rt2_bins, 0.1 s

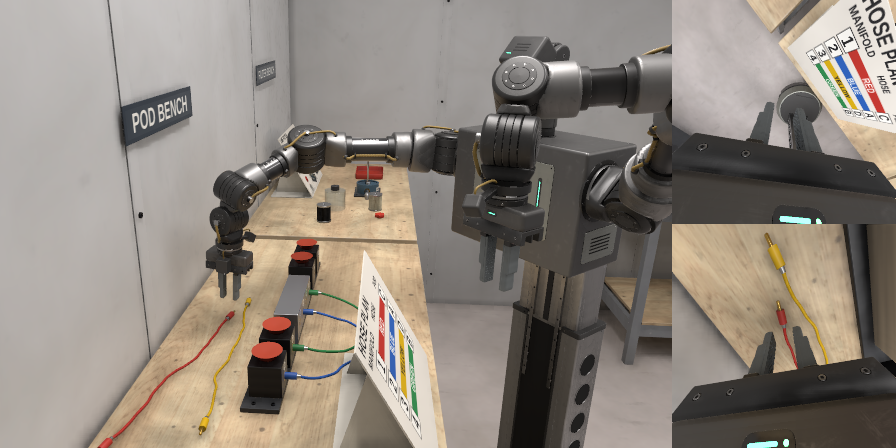R 635 -450 76, 4 -5 -100, -65 75 -6, 25. L 508 295 375, 0 0 -100, -2 -100 0, 28. Base. Camera 1144 818 733, -52 -79 -33, -83 55 0

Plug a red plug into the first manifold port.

0 128 127 122 128 128 128 196 128 128 128 128 128 128 189 128 128 128
